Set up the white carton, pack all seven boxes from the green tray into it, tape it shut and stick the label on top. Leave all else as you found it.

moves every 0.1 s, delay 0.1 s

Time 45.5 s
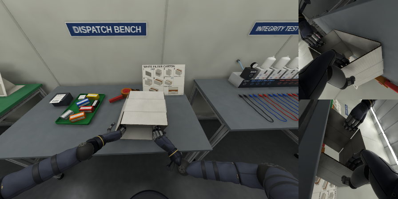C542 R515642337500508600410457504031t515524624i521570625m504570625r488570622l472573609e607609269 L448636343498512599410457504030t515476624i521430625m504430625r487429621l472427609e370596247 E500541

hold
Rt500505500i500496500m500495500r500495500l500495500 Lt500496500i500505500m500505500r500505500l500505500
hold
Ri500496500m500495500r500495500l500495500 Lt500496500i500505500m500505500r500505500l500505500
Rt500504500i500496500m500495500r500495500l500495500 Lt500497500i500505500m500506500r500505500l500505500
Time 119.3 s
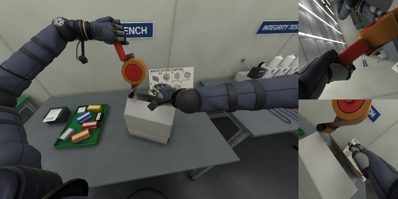C542 R509591342495595530480469593029t555604575i526643597m504653602r483644598l461620589e592527285 L472522378570517569429511569000t536438603i519465573m506466571r491470567l479471564e384551306 E516542

R454517508503506502500e451516528 L475487509512510504500e515504516
R471511504502504501500 L486491505508506503500m499489485e511503511
R491503500 L497496501
hold
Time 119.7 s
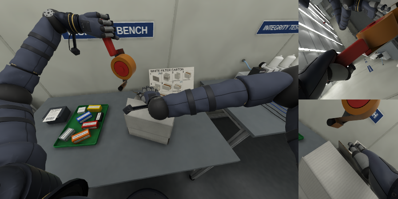C542 R497596344495594533486466593029t555604575i526643597m504653602r483644598l461620589e579531293 L465519381576511564436499577000t536438603i519465573m506466571r491470567l479471564e389553310 E516542

hold
Lm498489485
L499499500499500500500
R500506499 L509499497500500502500
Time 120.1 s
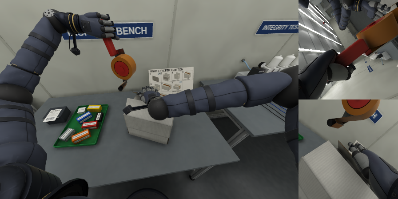C542 R497596344495594534486466593029t555604575i526643597m504653602r483644598l461620588e578531293 L465519381576511564436499577000t536438603i519465573m505466571r491470567l479471564e388553310 E516542

R502517498 L530498490500500504500i501491479
R503525496 L547498484500500505500
R502527494e496517506 L552498483501500505500e512492508
R499527492e494515505 L550498483501500505500e513489510
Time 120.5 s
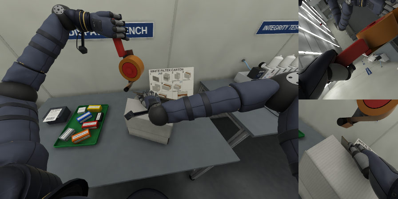C542 R497605343495594533486466593029t555604575i526643597m504653602r483644598l461621588e577538295 L482519376575515564436493577000t536438603i520465573m505466571r491470567l479471564e392551313 E516542

R496525489e493516505 L548498483501500505500e516489512
R496526487t501500500l499502497e493518505 L548499484501500505500e519488513
R497530488i501501500e493520505 L549499484501500505500e521487513
R499534492t500501500i500501500l500500499e496528505 L549499485500500505500e523485512
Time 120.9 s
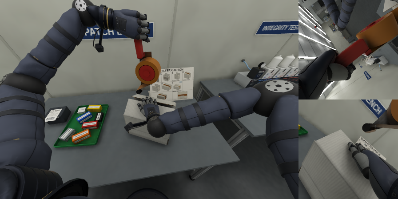C542 R495615339495593536486464592031t556604574i527646593m504654600r483645597l460623585e575545298 L504518368574519565437486576000t536438603i520465573m505466571r491470567l479471564e401546320 E516542

R500535495l500500499e501537503 L549499485500500505500r497491482e526482512
R500528497i499497505m500498502l500500498e501531501 L549499485501500505500e530480512
R500516498t501499500l500500498 L549498484501501505500m499489485e532481511
Rt501499501m500497504l500500498 L548498483501500505500e535480510
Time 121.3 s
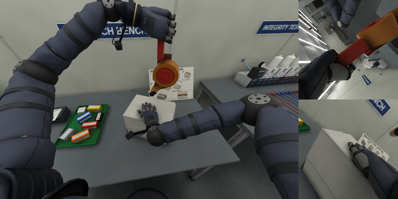C542 R495624338495593537486463592032t556604574i526647593m504657597r483647594l460623585e575555298 L526518361572524565438480576000t536438603i520465573m505466571r491470567l479471564e414537325 E516542

Rt500499501i500496505r499497504l500500498 L548499485501500505500e536478507
Rm500497505r499496505l500500497 L549499486501500505500
Ri501495506m500495506r499495506l500501496 L549499485501500506500
R501508498t499500501i501494506m500494507 L548500485501500506500
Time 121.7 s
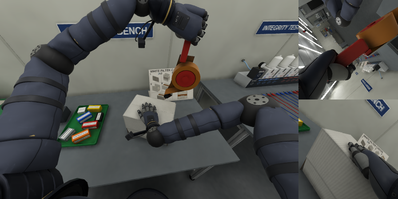C542 R495624338495593537487462592032t555604574i526646594m504657598r482647594l460623583e575555298 L548518354570528566440473575000t536438603i520465573m505466571r491470567l479471564e431528327 E516542

Rt501499501i501494507m500495506l500501500 L546501486501500505500e542481498
Rm500493508r500494506l500502500 L543505487501500505500e540483495
Rt499500500i501494506m500492509r500494507l500500502 L539510488501500505500e537488495
Ri501495505l501497503 L534516490501500506500
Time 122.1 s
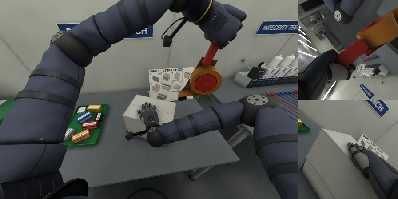C542 R495623338494592538487462591031t555603575i527645596m505655600r483646596l460626582e575555299 L567521348568532566443467575000t536438603i520465573m505466571r491470567l479471564e449521326 E516542

Rt500501500i500494505m500492509r499494507 L529521492501500506500r498491482
Ri501496503m500492509 L524527493501500506500
Ri501495503 L520532494501500505500
Ri501498501m500491509l500500501 L516538496501500506500e515505499
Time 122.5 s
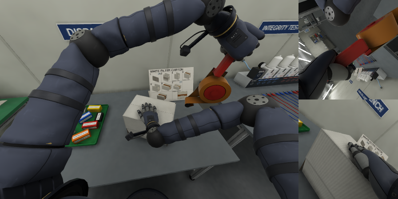C542 R495623338494592538486461591031t556604574i527645595m505655600r483646597l461622585e575555299 L579533344565535567445460574000t536438603i520465573m505466571r491470567l479471564e460523325 E516542

Ri501498501 L511543497501500506500e512506500
Ri501497501m500491510r499494507l499500500 L508546498501500506500e510510502
Ri500495504m499490510r499493507 L506549498500501506500e510513503
Ri500494505m499490511r499494506 L505550499500501507500
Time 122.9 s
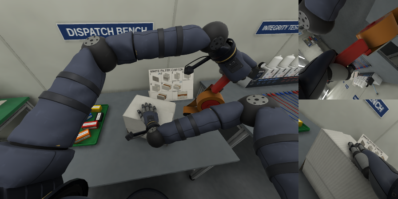C542 R495623338495592538486461591030t555604574i527644594m505655600r483646596l460623585e575555299 L583554343562539568449454573000t536438603i520465573m505466571r491470567l479471564e465527326 E516542

Ri501497504m499489511 L505550499501500507500m500489484
Ri501497504r499493507 L504541498501500505500
Rt500499501i501497505m499489512l501500500 L502520498500500503500
Rr499493508
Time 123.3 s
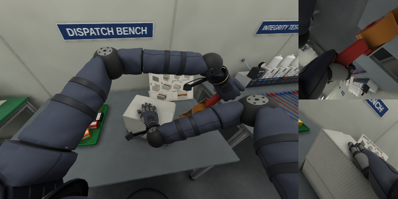C542 R495623338494592538486461591030t556604574i527644594m504655600r483645596l460623585e575555298 L585571342560542569453449572000t536438603i520465573m506466571r491470567l479471564e468532326 E516542

Rm499488512 Li500490479
Rt499500501i500496505r499492508 L499499501m499489484
Rt501499501i501497503
Rt499500501i501497504 L500500501500500502500
Rm500488512 L500501502
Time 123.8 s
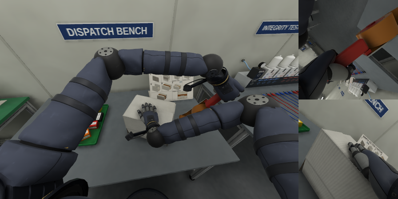C542 R495623338495592539486461591030t555604575i527644595m504654601r482645597l461623585e575555298 L585571342559542569453449572000t536438603i519465573m506466571r491470567l479471564e469532326 E516542

L500501502
Rt500500501i501496505 L499501502m498489484
hold
Ri501495505
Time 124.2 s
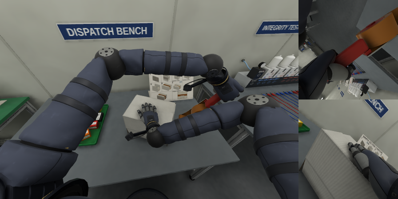C542 R495623338494592539486461591030t555604575i527644596m504654601r482645597l461623585e575555298 L585571343559542569453448572000t536438603i519465573m505466571r491470567l479471564e469532326 E516542

Rt501500499i501495505 Li501490479r499490482
Rm500488512 L495500500e496494499
Rt500500499i500495506 L482500498500500502500
Ri500495506 L473499498
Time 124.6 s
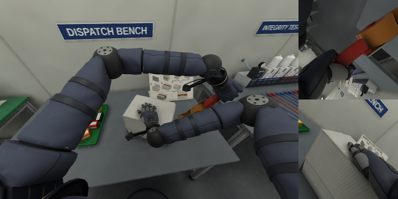C542 R495623338494592539486461591030t556604574i527644596m505654601r483645597l461623585e574555298 L582571342559542569453448571000t536438603i519465573m505466571r492470567l479471564e465530327 E516542

Rm499487512 L473499502
L478499506r498491482
L485501507500500502500m499489484
Rr499493508 L488502506i501491479
